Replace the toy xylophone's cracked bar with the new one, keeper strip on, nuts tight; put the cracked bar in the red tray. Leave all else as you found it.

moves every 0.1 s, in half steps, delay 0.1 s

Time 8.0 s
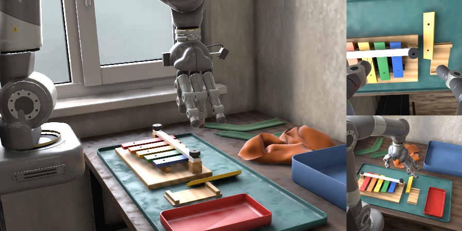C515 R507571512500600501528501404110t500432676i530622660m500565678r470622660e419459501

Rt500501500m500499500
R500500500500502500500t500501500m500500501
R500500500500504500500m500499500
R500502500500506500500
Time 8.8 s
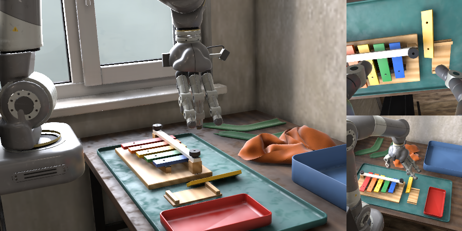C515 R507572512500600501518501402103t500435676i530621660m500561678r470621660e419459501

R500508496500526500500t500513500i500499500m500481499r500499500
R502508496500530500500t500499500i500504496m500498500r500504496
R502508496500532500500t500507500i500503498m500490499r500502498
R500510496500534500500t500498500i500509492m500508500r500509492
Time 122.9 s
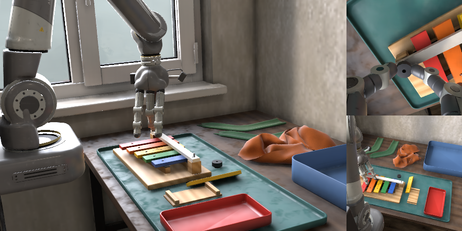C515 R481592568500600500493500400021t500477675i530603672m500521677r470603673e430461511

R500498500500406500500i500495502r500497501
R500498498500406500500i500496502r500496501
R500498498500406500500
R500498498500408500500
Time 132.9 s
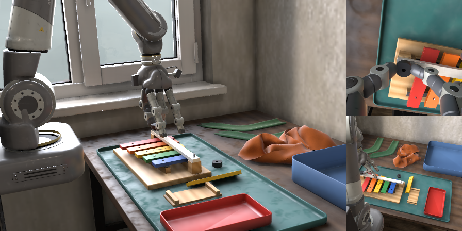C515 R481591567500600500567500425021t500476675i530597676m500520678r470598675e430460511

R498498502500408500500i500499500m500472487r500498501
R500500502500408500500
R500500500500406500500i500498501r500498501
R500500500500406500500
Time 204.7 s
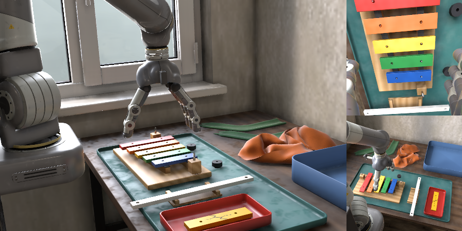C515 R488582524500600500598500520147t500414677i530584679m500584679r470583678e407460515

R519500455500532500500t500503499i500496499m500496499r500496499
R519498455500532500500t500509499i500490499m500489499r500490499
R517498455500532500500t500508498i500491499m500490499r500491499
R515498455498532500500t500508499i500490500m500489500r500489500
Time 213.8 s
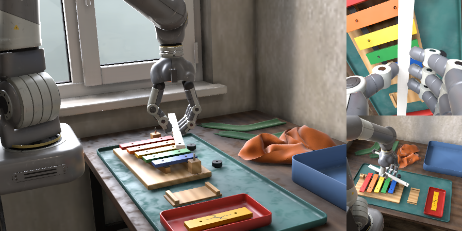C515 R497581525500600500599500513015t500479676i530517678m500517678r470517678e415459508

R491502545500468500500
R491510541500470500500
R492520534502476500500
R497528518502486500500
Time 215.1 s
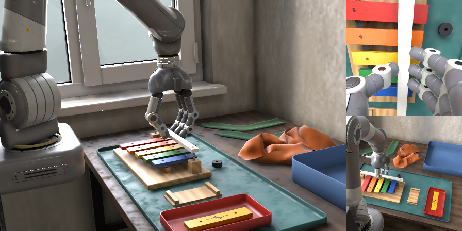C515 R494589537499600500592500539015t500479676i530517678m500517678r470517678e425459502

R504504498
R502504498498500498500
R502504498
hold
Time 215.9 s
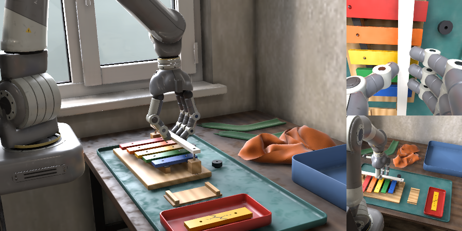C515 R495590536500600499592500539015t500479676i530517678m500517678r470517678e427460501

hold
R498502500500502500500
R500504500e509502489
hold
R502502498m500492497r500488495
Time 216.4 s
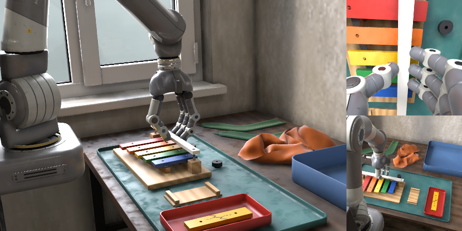C515 R495591536500600499592500538015t500479676i530517678m500517678r470517678e428460499

R500504500
R500506500
R500506500
R498506500
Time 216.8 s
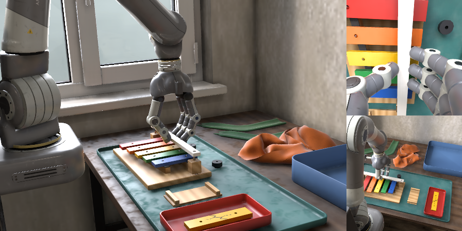C515 R495592536500600500592500538015t500479676i530516678m500517677r470517678e429460498

R498508500
R500508500
R500508500
R500508500
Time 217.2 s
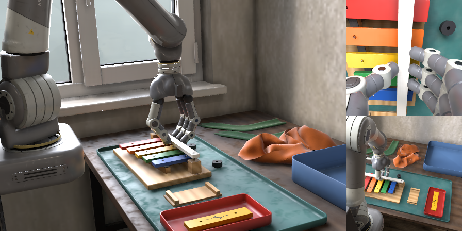C515 R495593536500600499592500538015t500479676i530516678m500517677r470517677e431460497

R500506500
R500506500
R500506500
R500504500
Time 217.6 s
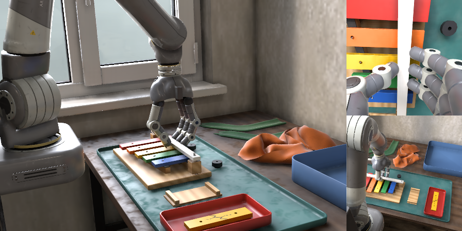C515 R495595536500600499592500538015t500479676i530516678m500517677r470517677e433461496

R500502498
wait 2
Rt500508497i500494498m500496499r500494498
R500502500500500500500t500501500i500499500m500499500r500499500
Rt500498500i500502500m500502500r500501500
Rt500497500i500503500m500503500r500503500
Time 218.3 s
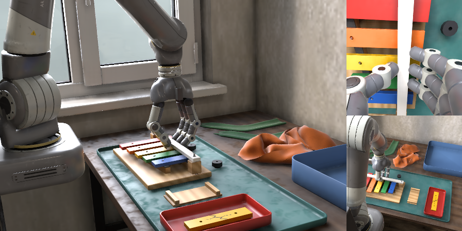C515 R495595536500600499592500538016t500478676i530517678m500518678r470518678e433461496

Rt500496500i500504500m500504500r500504500
Rt500492500i500509500m500508500r500508500
Rt500491500
Rt500491500i500508500
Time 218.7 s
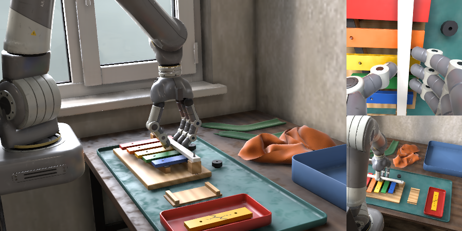C515 R495595536500600499592500538026t500474675i530523678m500524678r470524678e433461496

Rt500493500i500506500
Rr500501500
Rt500499500i500502500m500501500
R500500500t500504500i500498500m500499500r500498500
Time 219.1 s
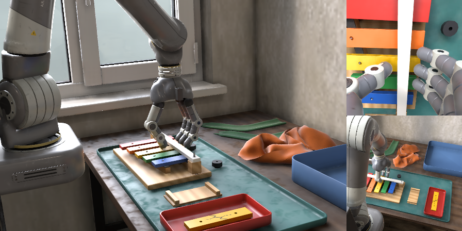C515 R495595536500600499592500538036t500467675i530529678m500526678r470527678e433461496

R500498500t500511498i500493499m500495499r500495499
R502496500t500518495i500490498m500492498r500492498
R502492500t500499501i500501501m500503501r500503501
R500484498r500506501
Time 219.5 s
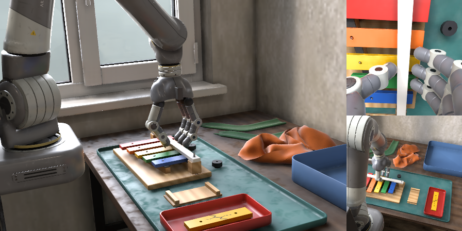C515 R495594536500600499592500538020t500478673i530522677m500522677r470522677e433461496

R498474498t500489503i500507501m500508501r500508501
R500464500500498500500t500494501i500504500m500504500
R504460506500490502500t500495500i500504500m500504500r500504500
R509464513500478502500t500497500
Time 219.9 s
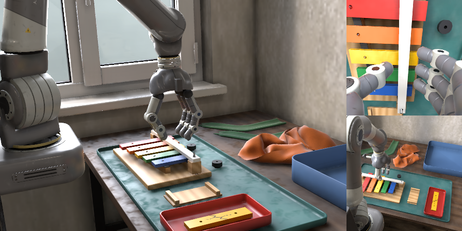C515 R496587537500600499591500541038t500468676i530529678m500529678r470530678e425459502

R511474515500470500500t500497500i500503500m500503500r500503500
R509484517502468500500
R509492519500466500500t500498500i500502500m500502500r500502500
R511496517500466500500
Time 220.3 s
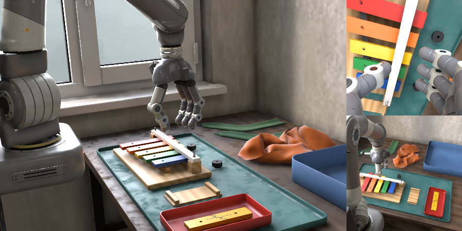C515 R497583540500600500581500559043t500466676i530532678m500532678r470532678e424459502

R511498517500466500500t500498500i500502500m500502500
R509498519500464500500r500501500
R511498519500466500500t500498500i500502500m500502500r500502500
R511500517500466500500
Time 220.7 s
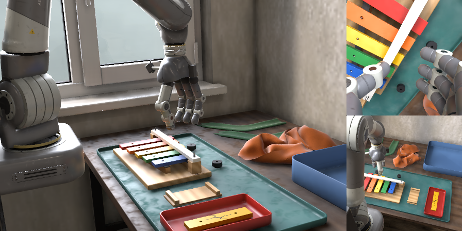C515 R500583544500600500559500581047t500464676i530534678m500534678r470534678e431460498

R511500519500466500500t500498500i500502500m500502500r500502500e536508476
R509498519500466500500m500501500
R509498517500466500500t500498500i500502500m500502500r500502500
R511500519500466500500
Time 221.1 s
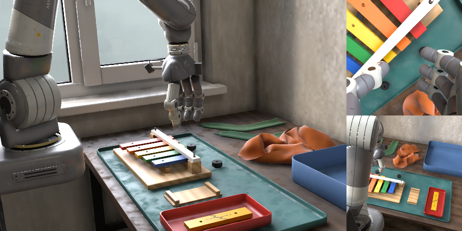C515 R502582548500600500536500593050t500462676i530536678m500536678r470536678e438462493

R511500519500466500500t500498500i500502500m500502500r500502500
R511500517500466500500i500501500
R511498517500466500500t500498500i500502500m500502500r500502500
R511498517500466500500
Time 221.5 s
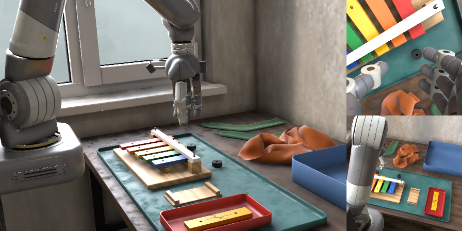C515 R505582552500600499513501599053t500461676i530537678m500537678r470537678e443464491

R511498517500466500500t500498500i500502500m500502500r500502500
R509498519500466500500
R511500519500466500500t500498500i500502500m500502500r500502500
R511500519502466500500t500498500
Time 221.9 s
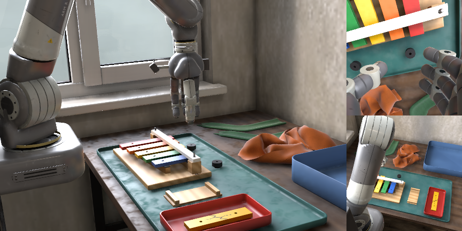C515 R507582556500600499484501599057t500459676i530539678m500539678r470539678e451467489

R509500517502470500500
R507500513500476500500e520512493
R503498508500486498500
R502500502500494498500
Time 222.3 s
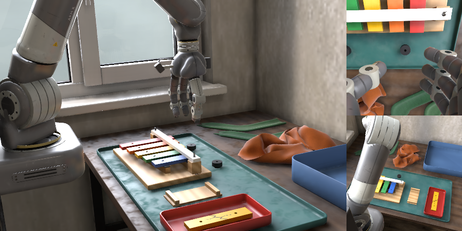C515 R509582559500600500466500594059t500458676i530540678m500540678r470540678e455469488

hold
hold
hold
Rt500497501i500505501m500503501r500505501
Rt500485504i500520502m500515503r500520502
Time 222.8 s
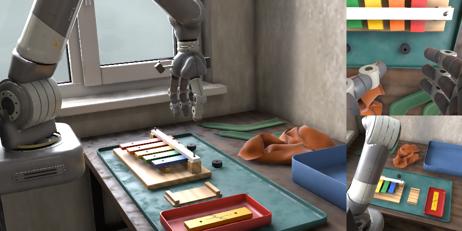C515 R509582559500600500465500594059t500458676i530540678m500540678r470540678e455469488

Rt500467504i500551497m500532503r500551498
Rt500456500i500569485m500542500r500570485
Rm500536497r500554483
Rt500480497i500533483r500529485
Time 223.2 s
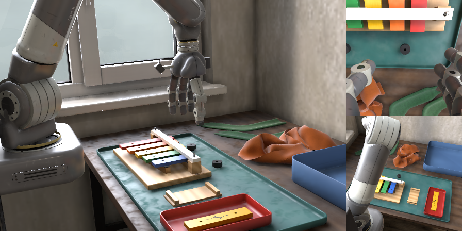C515 R509582559500600500465500594130t500424680i530599673m500577681r470601674e455469488

Rt500487496i500517488r500517487
Rt500493498i500511492m500502499
Rt500496498r500507494
R500502500t500504499m500495499
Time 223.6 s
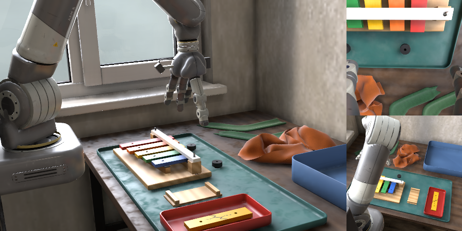C515 R509582559500600500465500594153t500408676i530623658m500590679r470623659e455469488

R498508500t500505500m500495500
R498518500t500511500m500489500
R500526500t500511500m500489500
R500530500t500510499m500489499
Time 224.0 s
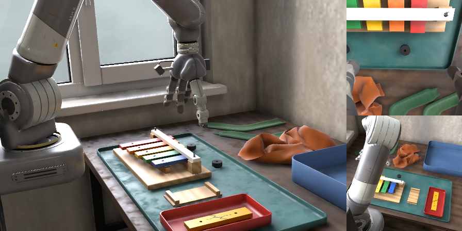C515 R509584559500600500465500594147t500414676i530623659m500584679r470625657e456470488

R498530500t500507499m500490499
R498530502500500500500t500506500m500489500
R500530502t500506500m500488500
R500530502t500507500m500487500
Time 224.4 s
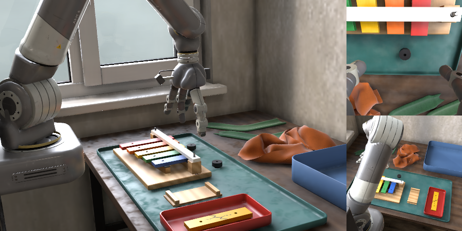C515 R508592560500600500465500594119t500425676i530623659m500567678r470625657e461473489

R498530500t500508500m500488500
R498530500t500508499m500488500
R498528500t500509499m500488500
R498524500t500509500m500488500
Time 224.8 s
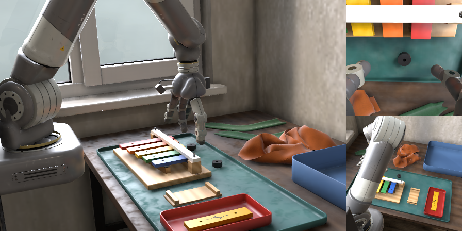C515 R508598560500600500465500594098t500432676i530623659m500554678r470625657e464474490

R498522500t500509500m500488500e516510497
R498520500t500510500m500488500
R500520500t500510500m500488500
R500518500t500510500m500495500
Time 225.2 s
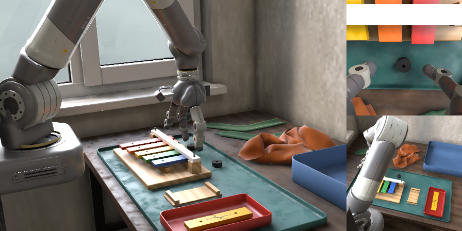C515 R508603560500600500465500594071t500444676i530623659m500538678r470625657e468477490

R502514500t500512500m500496500
R502508500t500512500m500498500
R500504500t500512500
Rt500507500
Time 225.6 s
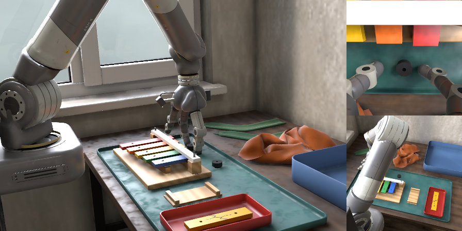C515 R508606560500600500465500594053t500456676i530623659m500533678r470625657e470478490

Rt500504499i500501499m500491498r500498502
Rt500510498i500498502m500481495r500494505
R500500500t500517495i500494505m500469489r500493506
Rt500518496i500491507m500475491r500492506
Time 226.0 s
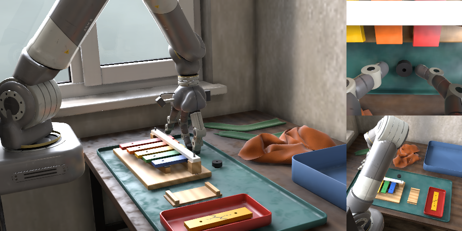C515 R508606560500600500465500594032t500465675i530621660m500520675r470621660e469478490

Rt500515496i500491507m500482494r500492506
Rt500509498i500490507m500490498r500492506
Rt500508499i500495503m500490498r500492505
Rt500513496i500498501m500481492r500492505
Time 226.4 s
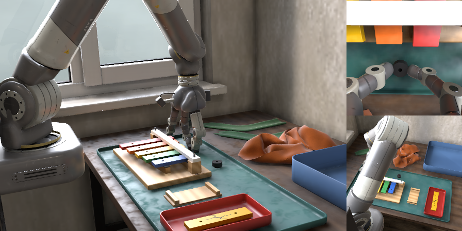C515 R508606560500600500465500594022t500470674i530607671m500515675r470612667e469478490

Rt500514496m500479491r500492505
Rt500517495m500477490r500492505
Rr500492505
Rr500495503
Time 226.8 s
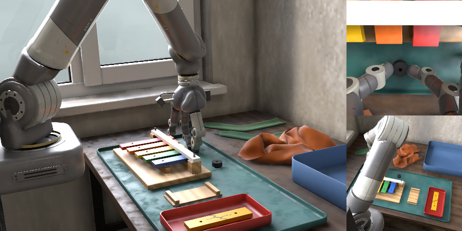C515 R508606560500600500465500594021t500470674i530603674m500514675r470603672e469478490

hold
hold
R500496500
R500492500
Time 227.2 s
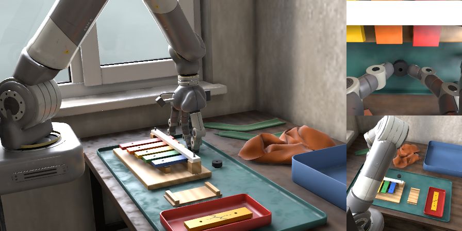C515 R508606560500600500465500594021t500470674i530603674m500515675r470599675e469478490

R500488500
R498482500m500476489
R496472500500496500500
R494462502500492500500
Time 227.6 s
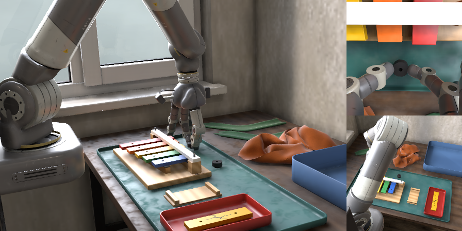C515 R508603560500600500465500594021t500471675i530603674m500515676r470599675e466476490

R492456503500490500500
R492456503500488502500
R490456503500484502500
R488456503500480500500
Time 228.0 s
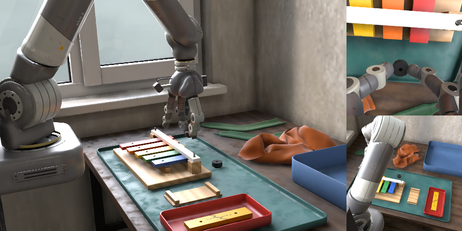C515 R506593560500600500457500590021t500470675i530603674m500515675r470599675e460472488

R484466505498474500500
R480478507498468500500
R480490507500464500500e499502488
R478496506500464502500
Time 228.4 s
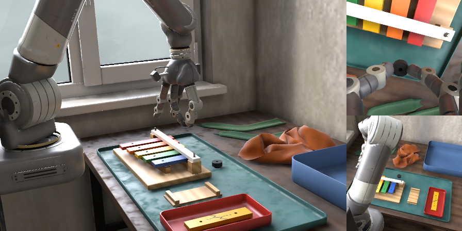C515 R502586562501600500438501578021t500470675i530603674m500515675r470599675e457470487

R478500506500466502500
R477502508500466500500
R478500506500464500500
R480498507500464500500
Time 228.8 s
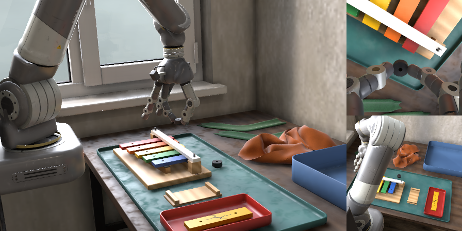C515 R497586563500600500419501559021t500470675i530603674m500515675r470599675e457471485

R480500507500466500500t500515496m500475488
R476500506500466502500
R476498506500466502500
R480498507500466500500
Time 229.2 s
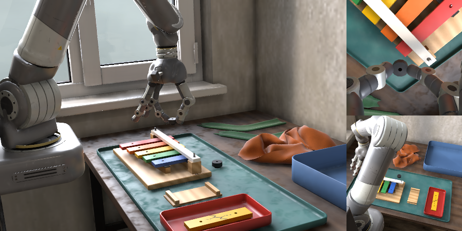C515 R492586565500600500406500535021t500469675i530603674m500514675r470599675e458472483

R480500507500464500500
R478500506500464500500
R478500506500466500500
R478500506500466500500
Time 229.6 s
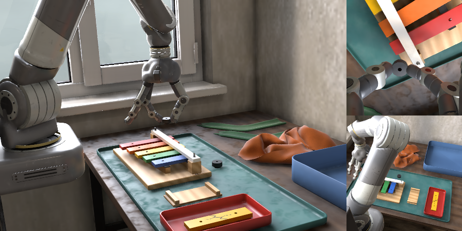C515 R487586566500600500400500508021t500469675i530603674m500513675r470599675e459473482

R479500509500464500500
R479502509500466500500
R483502507500472502500
R488500503500480502500
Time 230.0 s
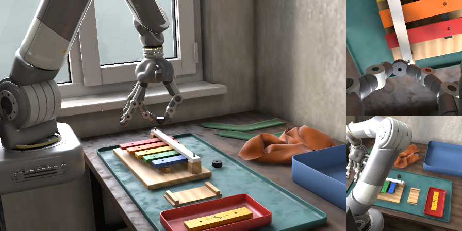C515 R482586568500600500402500482021t500469675i530603674m500513675r470599675e462474482

hold
R498500502
hold
hold
